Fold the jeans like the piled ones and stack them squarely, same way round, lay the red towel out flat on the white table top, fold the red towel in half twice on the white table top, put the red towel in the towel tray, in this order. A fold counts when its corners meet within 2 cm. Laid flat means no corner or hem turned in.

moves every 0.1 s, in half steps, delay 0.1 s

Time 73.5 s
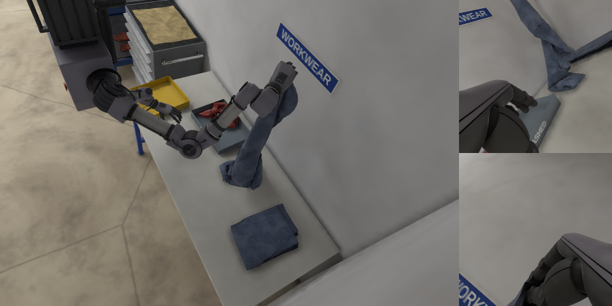C555 R585675474545547576524412540000t513538625i521549625m505550626r489547622l472548609e501730415 L464862554541591491412542521096t515512623i526395624m505394625r484394622l460398603e364789529

R507498488 B500508500
R507498488 B500507500
R506496490 B500506500
R506498490 B500505500
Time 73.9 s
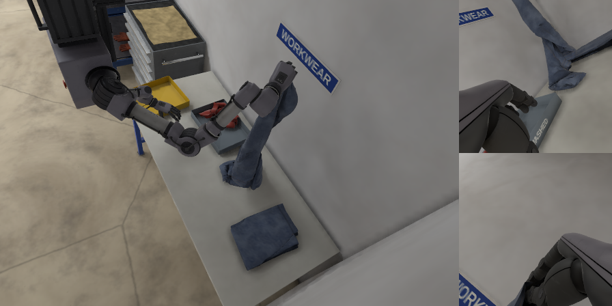C555 R585675474545547576524412540000t513538625i521549625m505550626r489547622l472548609e499729416 L463862557541591491412542521096t515512623i526395624m505394625r484394622l460398603e363789532

R505498491 B500504500
R504496493 B500504500
R503496495 B500503500
R503498495 B500503500
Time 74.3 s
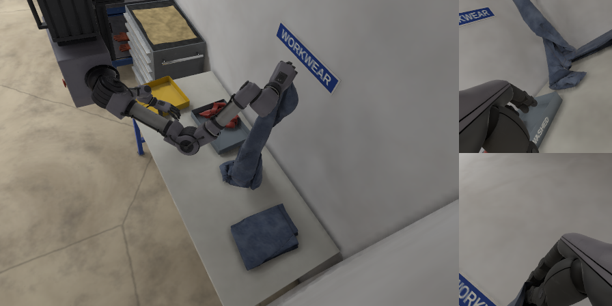C555 R585675474545547576524412540000t513538625i521549625m505550626r489547622l472548609e498728417 L462862558541591491412542521096t515512623i526395624m505394625r484394622l460398603e362789534

hold
hold
hold
hold
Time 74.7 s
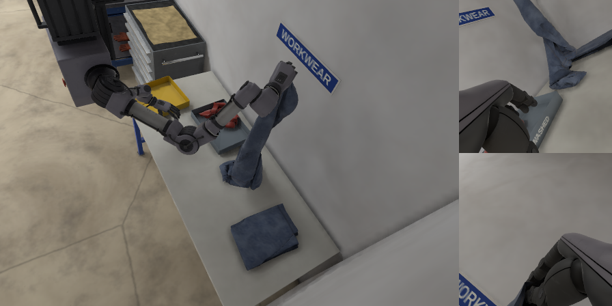C555 R585675474545547576524412540000t513538625i521549625m505550626r489547622l472548609e498728418 L461862559541591491412542521096t515512623i526395624m505394625r484394622l460398603e362789534

hold
hold
R496524503496502503500
R492552507493504505500
R488568509490506506500
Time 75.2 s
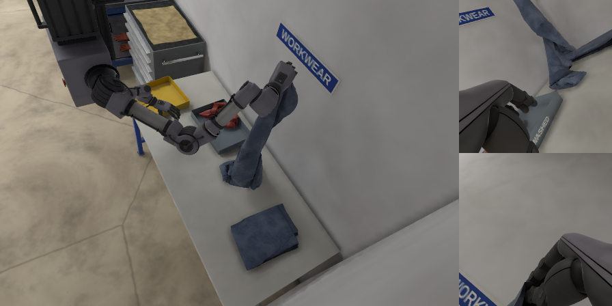C555 R584677475545547575525412540000t513538625i521549625m505551626r489547622l472548609e497729417 L462862559541591491412542521096t515512623i526395624m505394625r484394622l460398603e362789534

R488564509490506506500
R488560509490506506500
R488562509490506506500
R489564512490506506500
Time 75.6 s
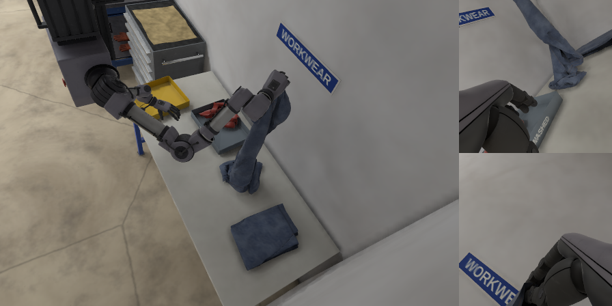C555 R582691476546555570531416545000t513538625i521549625m505551626r489547622l472548609e493736413 L461862559541591491412542521096t515512623i526395624m505394625r484394622l460398603e362789534

R489562512490506506500
R485562515490502506500
R481562517491500504500
R478564520493498505500
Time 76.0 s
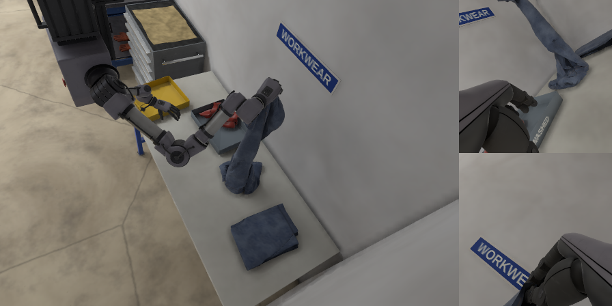C555 R579705479546561564536421549000t513538625i521549625m505551626r489547622l472548609e488743411 L461862559541591491412542521096t515512623i526395624m505394625r484394622l460398603e362789534

R477562521493496505500
R478558520493496505500
R477556521494496503500
R475556520494496503500
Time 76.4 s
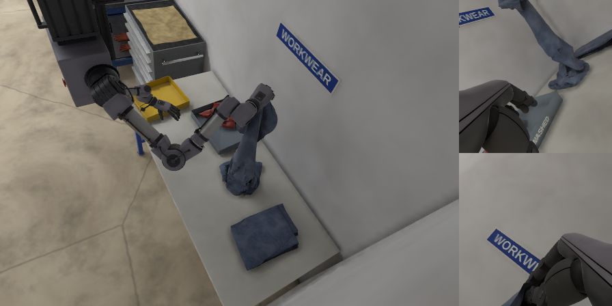C555 R575718483543566562538425554000t513538625i521549625m505551626r489547622l472548609e484749410 L462862559541591491412542521096t515512623i526395624m505394625r484394622l460398603e362789534

R475560520493494505500
R477560521493494505500
R478558522494496506500
R477558521493496505500
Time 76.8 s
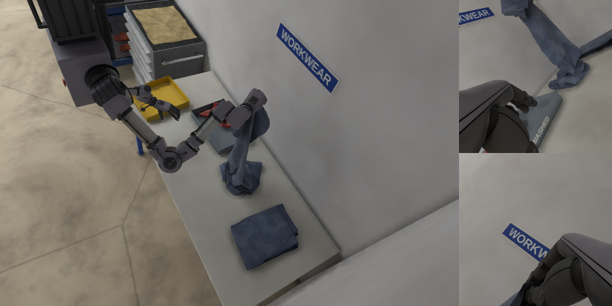C555 R569731488539570560538429559000t513538625i521549625m505551626r489547622l472548609e479755411 L461862559541591491412542521096t515512623i526395624m505394625r484394622l460398603e362789534

R475558520494496503500
R475556520494496503500
R473558519493498505500
R470556517490498506500
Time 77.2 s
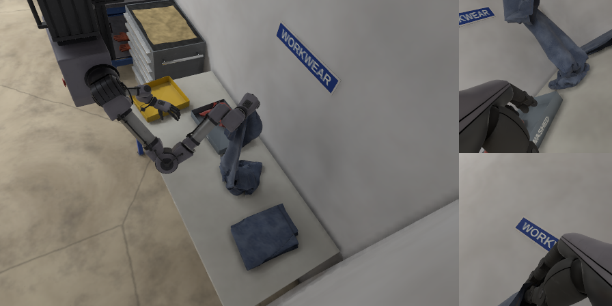C555 R564744492535574558538433563000t513538625i521549625m505551626r489547622l472548609e475761414 L461862559541591491412542521096t515512623i526395624m505394625r484394622l460398603e362789534

R468558516490498506500
R467556518490498506500
R468554516490500506500
R467556518490500506500
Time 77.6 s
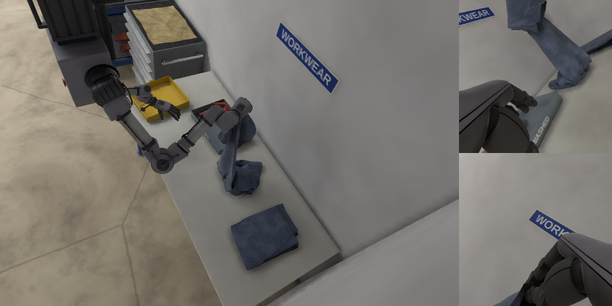C555 R558756496531579553540438568000t513538625i521549625m505551626r489547622l472548609e469768417 L461862559541591491412542521096t515512623i526395624m505394625r484394622l460398603e362789534

R467556518491498504500
R467556518491498504500
R468554516492498507500
R468558516492498507500
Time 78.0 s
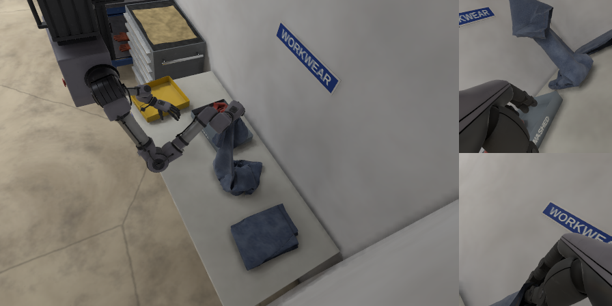C555 R551768499528583548542444572000t513538625i521549625m505551626r489547622l472548609e463774422 L462862559541591491412542521096t515512623i526395624m505394625r484394622l460398603e362789534

R467558518490498506500
R467558518490500506500
R466556520490500506500
R467558518490498506500
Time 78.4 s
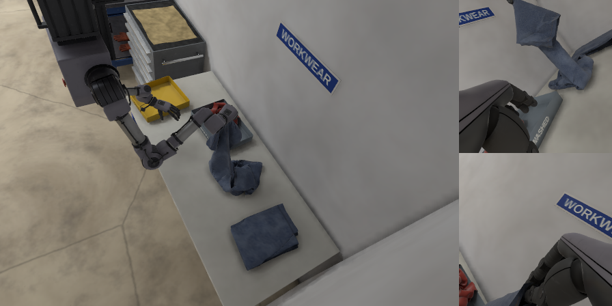C555 R544781503524587543544451575000t513538625i521549625m505551626r489547622l472548609e455780429 L462862559541591491412542521096t515512623i526395624m505394625r484394622l460398603e362789534

R468556516491498504500
R471558511491498504500
R472560509491498504500
R474560506491498504500
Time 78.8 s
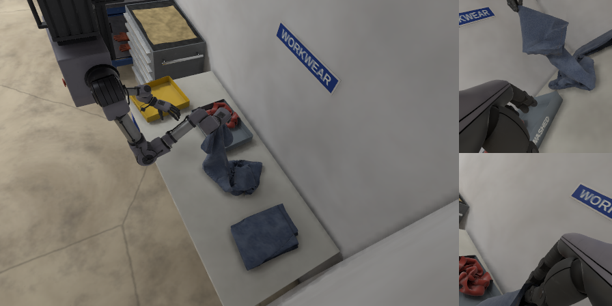C555 R537793506520591537544458579000t513538625i521549625m505551626r489547622l472548609e447784436 L461862559541591491412542521096t515512623i526395624m505394625r484394622l460398603e362789534

R475562504491500504500
R475564504491498504500
R475562504491498504500
R475560504493498505500
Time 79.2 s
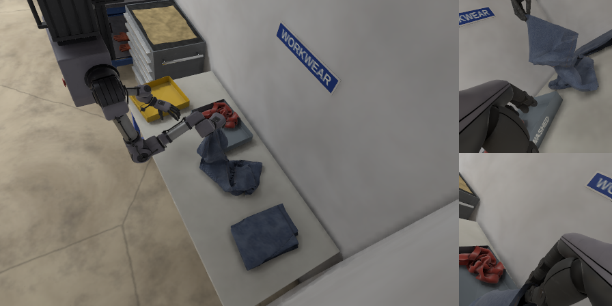C555 R531807507517593532545464582000t513538625i521549625m505551626r489547622l472548609e441787440 L461862559541591491412542521096t515512623i526395624m505394625r484394622l460398603e362789534

R475562504493498505500
R475564504491498504500
R475562504491498504500
R475560504491500504500
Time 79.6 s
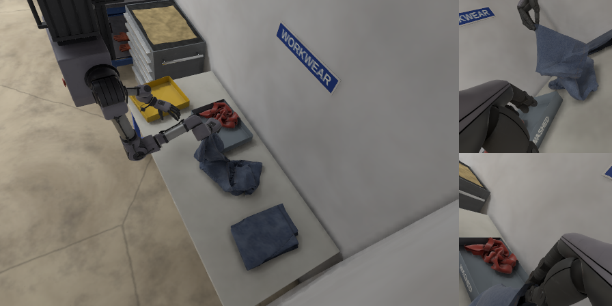C555 R526820508514595527544470585000t513538625i521549625m505551626r489547622l472548609e435788444 L462862559541591491412542521096t515512623i526395624m505394625r484394622l460398603e362789534

R475562504491500504500
R475564504491498504500
R475562504491498504500
R476564502491498504500
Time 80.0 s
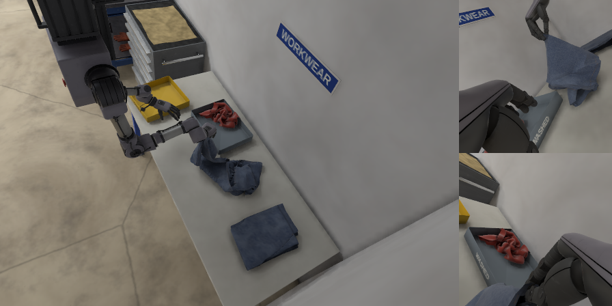C555 R520834509510597521544477587000t513538625i521550625m505551626r489547622l472548609e431789448 L461862559541591491412542521096t515512623i526395624m505394625r484394622l460398603e362789534

R476558502493498505500
R486536501
hold
R500500500
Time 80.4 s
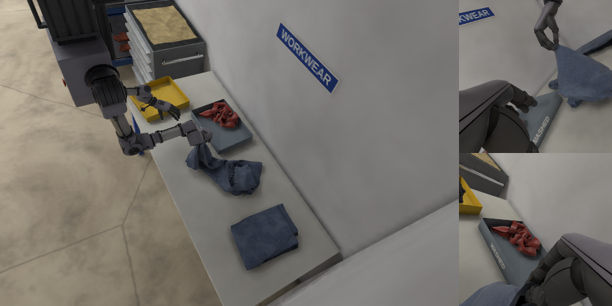C555 R515845509507598516544482588000t513538625i521550625m505551626r489547622l472548609e429789451 L461862559541591491412542521096t515512623i526395624m505394625r484394622l460398603e362789534

hold
hold
hold
hold
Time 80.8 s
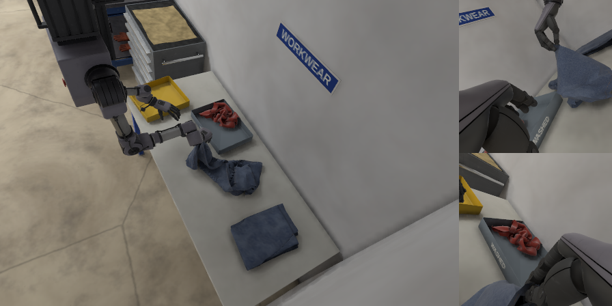C555 R515845509507598516544482588000t513538625i521550625m505551626r489547622l472548609e429789451 L462862559541591491412542521096t515512623i526395624m505394625r484394622l460398603e362789534

R500498500
hold
hold
hold
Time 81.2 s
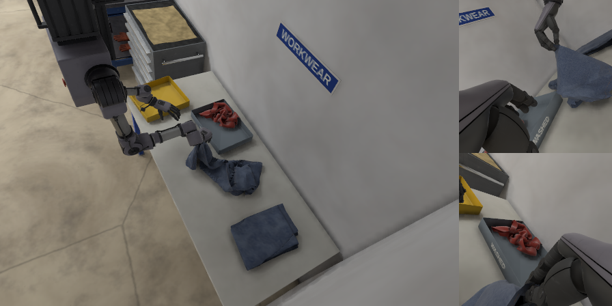C555 R515845509507598516544482588000t513538625i521550625m505551626r489547622l472548609e429789451 L462862559541591491412542521096t515512623i526395624m505394625r484394622l460398603e362789534

hold
hold
R500502500
R500508500e499510502 L500498500e496510495
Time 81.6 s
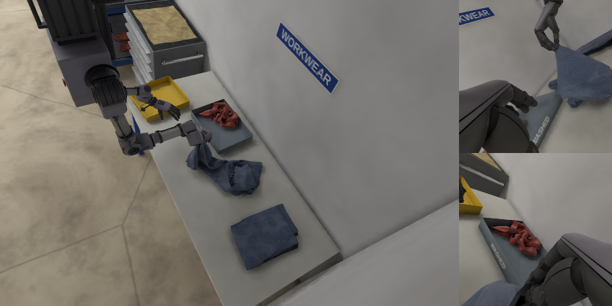C555 R515845509507598516544482588000t513538625i521550625m505551626r489547622l472548609e429789451 L462862559541591491412542521096t515512623i526395624m505394625r484394622l460398603e362789534

R502516501e499518502 Le494518490
R500522500e499526502 Le492524489
R500526500e499528502 Le493524487
R500530500e499532502 Le492530486
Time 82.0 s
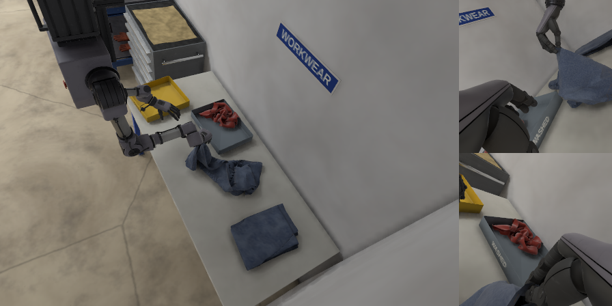C555 R516848509507598516544482588000t513538625i521550625m505551626r489547622l472548609e429792451 L462862559541591491412542521096t515512623i526395624m505394625r484394622l460398603e361792533

R500534500e499536502 Le493534484
R500538500e499540502 Le493538484
R500540500e499542502 Le493538484
R500544500e499544502 Le494540483
